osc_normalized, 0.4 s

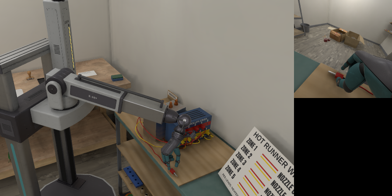R 708 -40 898, 27 -21 -94, -61 -79 0, 11, tips 15 27 121, 15 69 123, 6 36 87, -9 31 78, -18 32 70. Base. Camera 1029 -1101 1884, -35 80 -48, 91 41 1

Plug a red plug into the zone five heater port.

[0.004, 0.009, -0.086, -0.003, -0.002, 0.029, 0.77, 0.000, 0.000, 0.000, 0.000, 0.000, 0.000, 0.000, 0.000, 0.000, 0.000, 0.000, 0.000, 0.000, 0.000, 0.000, 0.000, 0.000, 0.000]
